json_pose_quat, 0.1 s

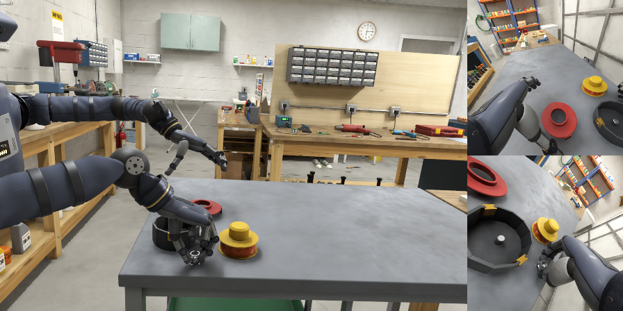R 605 -376 21, 11 -12 -99, 98 20 9, 13, tips 15 33 124, 23 63 125, 6 61 124, -10 42 56, -22 42 51. L 632 -99 106, 7 -50 -86, -99 3 -10, 96, tips 15 31 112, 21 -124 112, 4 -125 113, -13 -124 109, -29 -120 89. Camera 550 -947 371, 20 95 -24, 98 -20 6
{"right": {"position": [0.605, -0.376, 0.021], "rotation": [0.082, 0.631, 0.771, -0.012], "gripper": 0.013, "thumb": [0.015, 0.033, 0.124], "index": [0.023, 0.063, 0.125], "middle": [0.006, 0.061, 0.124], "ring": [-0.010, 0.042, 0.056], "little": [-0.022, 0.042, 0.051]}, "left": {"position": [0.632, -0.099, 0.106], "rotation": [0.149, 0.664, -0.701, 0.214], "gripper": 0.096, "thumb": [0.015, 0.031, 0.112], "index": [0.021, -0.124, 0.112], "middle": [0.004, -0.125, 0.113], "ring": [-0.013, -0.124, 0.109], "little": [-0.029, -0.120, 0.089]}}

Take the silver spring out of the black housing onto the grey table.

{"right": {"position": [0.605, -0.375, 0.021], "gripper": 0.015, "thumb": [0.015, 0.032, 0.124], "index": [0.023, 0.064, 0.125], "middle": [0.006, 0.062, 0.124], "ring": [-0.011, 0.042, 0.056], "little": [-0.021, 0.041, 0.051]}, "left": {"position": [0.619, -0.069, 0.112], "rotation": [0.145, 0.675, -0.690, 0.216], "middle": [0.004, -0.124, 0.114], "ring": [-0.012, -0.124, 0.110], "little": [-0.029, -0.121, 0.089]}}
